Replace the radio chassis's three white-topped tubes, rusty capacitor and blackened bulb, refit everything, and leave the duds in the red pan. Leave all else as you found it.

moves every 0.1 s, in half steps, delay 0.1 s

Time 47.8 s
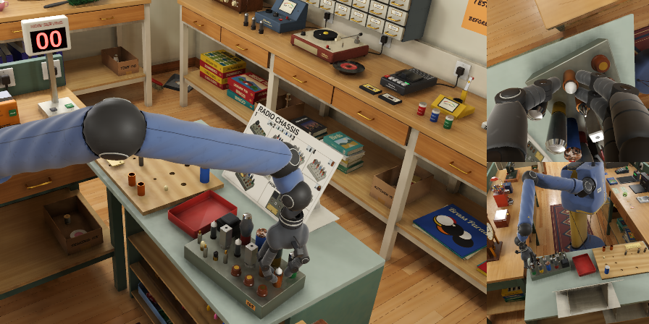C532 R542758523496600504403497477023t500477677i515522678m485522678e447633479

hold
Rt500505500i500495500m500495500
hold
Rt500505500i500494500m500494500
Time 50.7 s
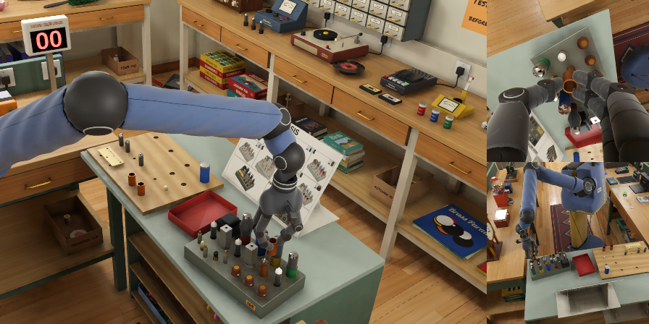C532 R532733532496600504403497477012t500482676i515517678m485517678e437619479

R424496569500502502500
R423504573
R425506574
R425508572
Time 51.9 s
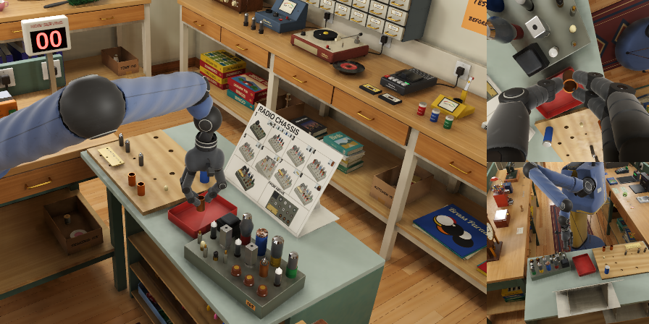C532 R482739580497600503402497479012t500482676i515517678m485517678e440622479

R423524571
R422524569502500502500e545532547
R424526567
R428530568
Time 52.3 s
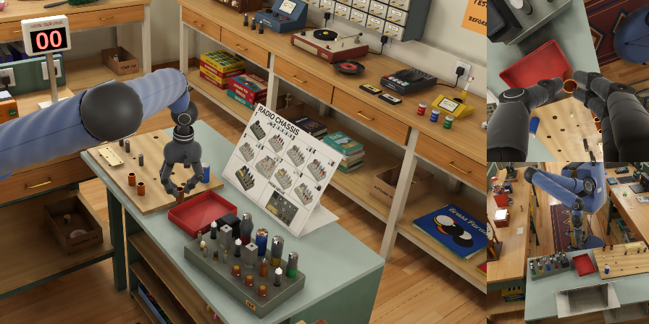C532 R464744596496600504402497480012t500482676i515517678m485517678e448628487

R428534568
R428538568502502502500
R432544562
R441546554
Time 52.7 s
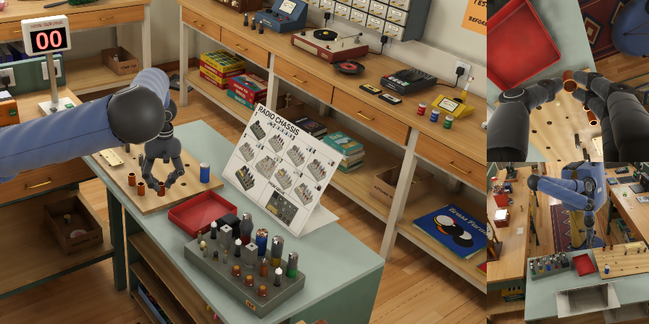C532 R448752611496600504402497481012t500482676i515517678m485517678e457637500

R458542537
R477536521
R492522505
hold
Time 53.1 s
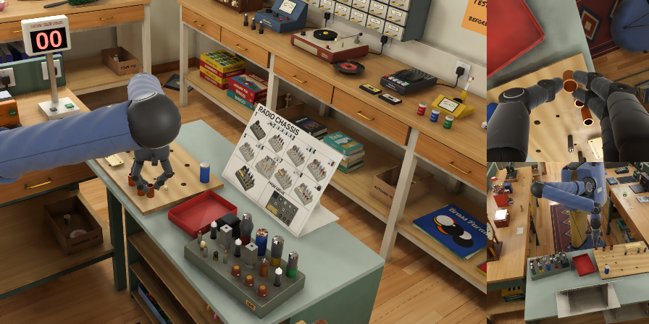C532 R442759617496600504402496481012t500482676i515517678m485517678e462643508

R502502496
hold
R502506498
R500514498500500502500
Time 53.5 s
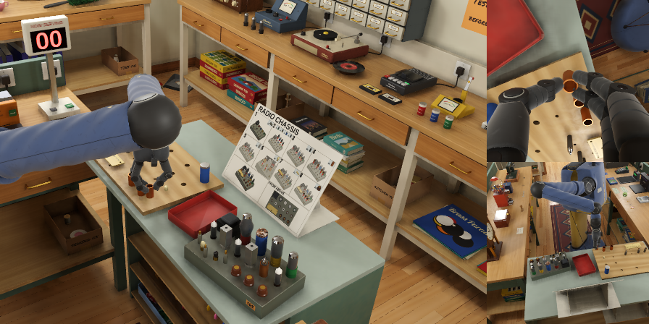C532 R442759618495600504402496481012t500482676i515517678m485517678e462643508

R500524498
R500532498498500500500
R502532498
R502526498
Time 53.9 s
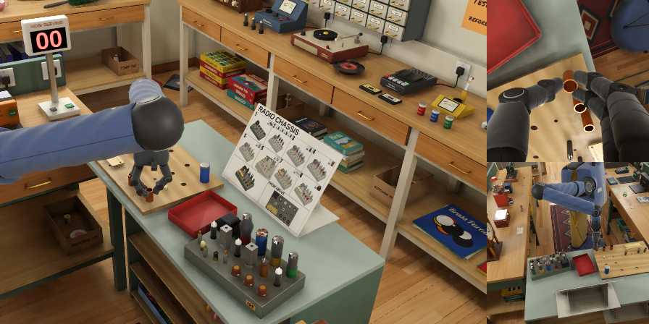C532 R441765618495600503402496481012t500482676i515517678m485517678e464646510

R502518498
R502510498
R502506498
hold
hold
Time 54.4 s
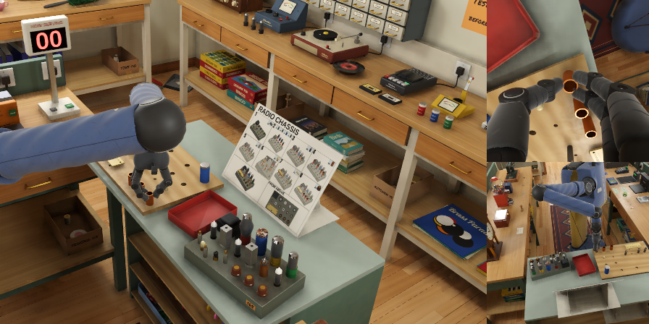C532 R441767618495600503402496481014t500482676i515518678m485518678e464647511

Rt500508497i500495498m500493497
Rt500503499i500498499m500498499
Rt500499500i500501500m500501500
Rt500498500i500502500m500502500
Rt500497500i500503500m500503500
Rt500496500i500504500m500504500
Rt500495500i500505500m500504500
hold
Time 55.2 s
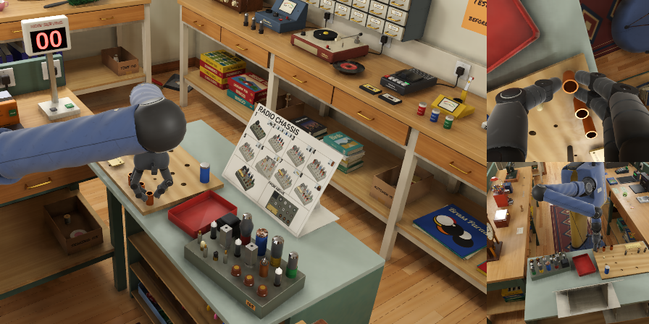C532 R441767618495600503402496481022t500477676i515522678m485522678e464647511

R502498496
R502482496
R506466492
R528458474500504500500
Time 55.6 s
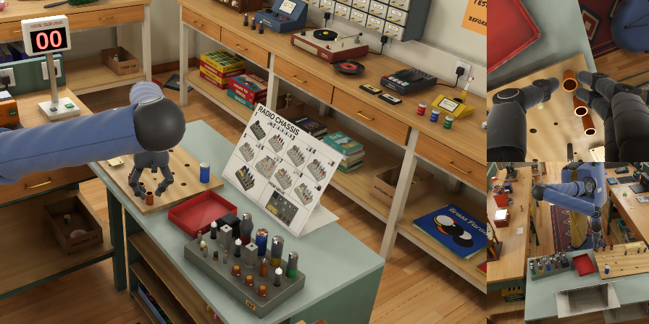C532 R442763617495600503402496481026t500475676i515524678m485524678e463645509

R551460449498508500500
R570466434496512498500
R581472427496512498500
R585476425496512496500
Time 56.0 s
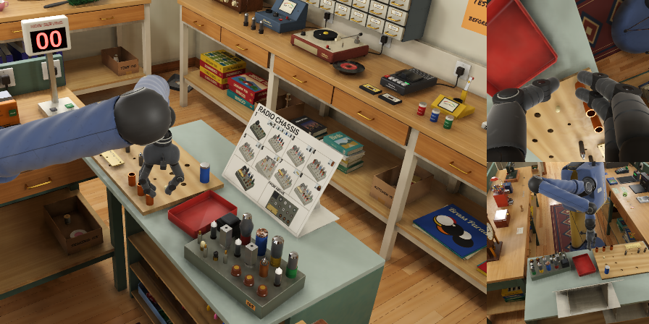C532 R455755605496600502401497488026t500475676i515524678m485524678e455634497

R585478425496514496500
R583482427494514496500
R581486429494512498500
R583486429494512498500
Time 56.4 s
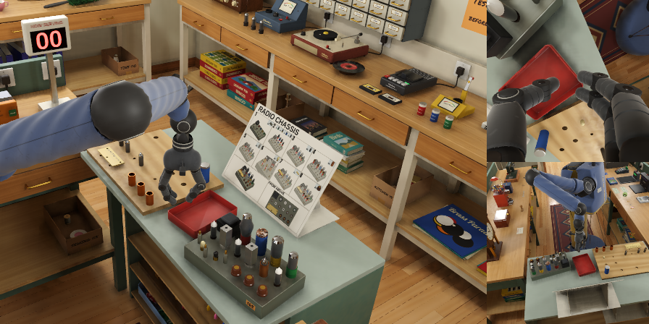C532 R473750589498600499400498498026t500475676i515524678m485524678e447627488

R585486425496514496500
R585486425496512496500
R581486429494512496500
R564490444496510496500
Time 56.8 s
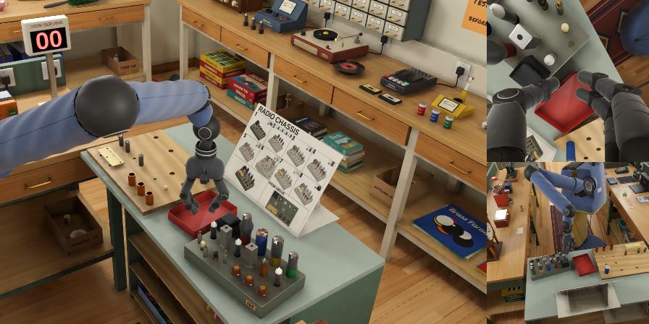C532 R491746573500600496400500508026t500475676i515524678m485524678e442623484

R542494463496506498500
R521498479
R508502493
R502504498500500498500
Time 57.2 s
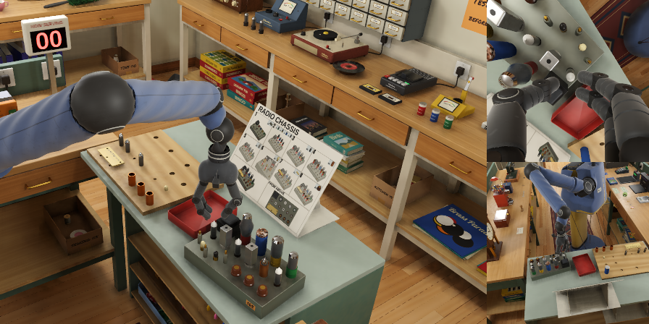C532 R497745568501600495401501511026t500475676i515524678m485524678e441621483

R502504498
R502506496t500503500i500497500m500497500
R500518498t500501500i500499500m500499500
R500534500500502500500t500505499i500497499m500496499
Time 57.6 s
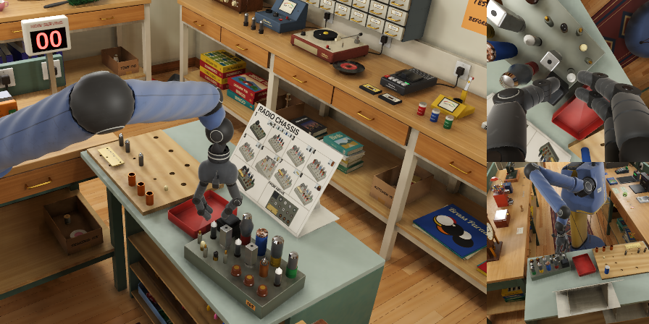C532 R497746568501600495401502511023t500477676i515522678m485522678e442622483

R500544500t500500501i500501500m500499500
R500548498t500504499i500497499m500497499
R500538498t500500501i500499501m500499501
R500524498t500502499i500499500m500499500
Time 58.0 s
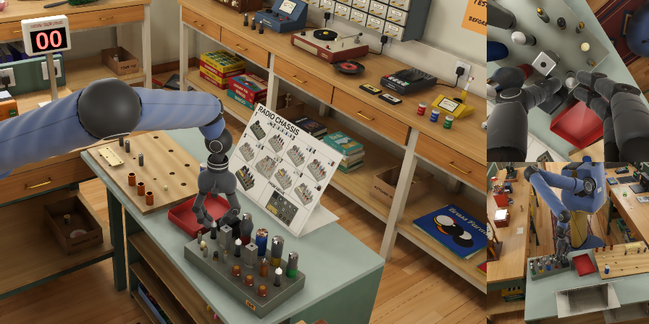C532 R496755569501600494401502512019t500479676i515521677m485520677e445626484

R502512498t500506498i500496499m500496499
R502506498t500499500i500499500m500500501
Ri500500501m500501501
hold
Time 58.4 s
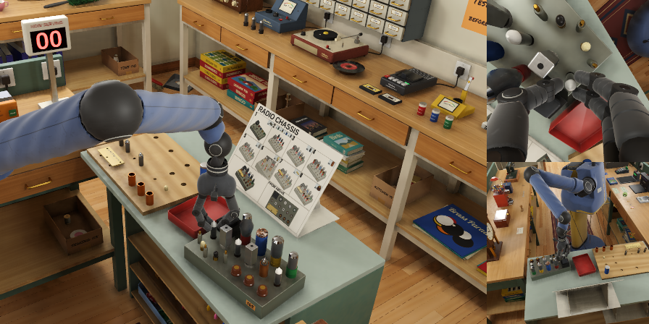C532 R496756569501600495401502512017t500480676i515520677m485520678e445626484

Rt500502501i500498501m500496500
Ri500495500m500495500
Rt500504500i500495500m500495500
Rt500505500i500495500m500495500
Rt500505500i500498500m500494500
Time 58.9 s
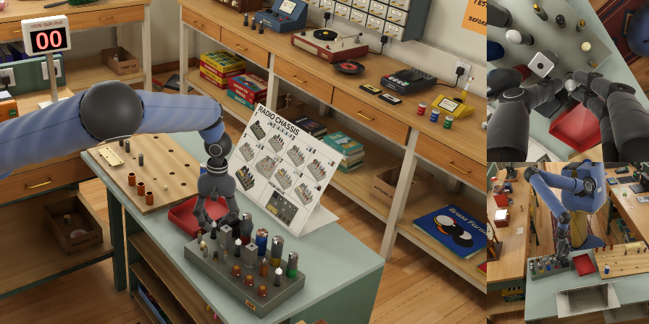C532 R496756569501600495401502512011t500482676i515516678m485515678e445626484

Rt500505500i500500499m500499499
Rt500503498i500496498m500497498
Rt500507496i500492497m500493497
Rt500509496i500490497m500491497
R502502498
hold
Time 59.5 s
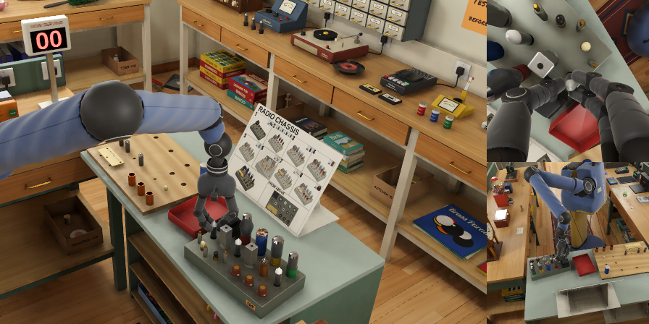C532 R496756569501600495401502512005t500486676i515514678m485512678e445626484

Rt500509496i500491497
Rt500510496
R502500498m500492497
R502498498
R502494498i500490497
R504490498t500512495i500489496m500491496
R502490498t500513494m500490496
R502494498i500488495
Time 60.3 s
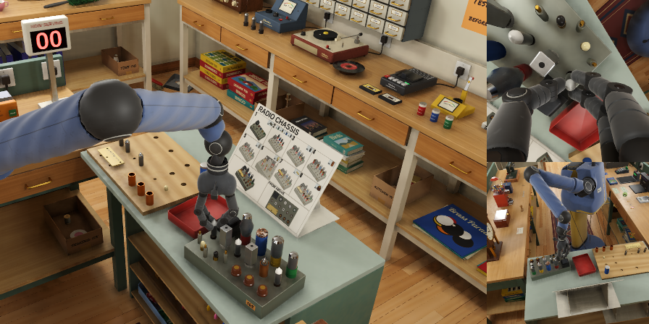C532 R497754569501600495401502512004t500486676i515514678m485511677e444625484

R502498496m500490496
Rt500513494
hold
hold
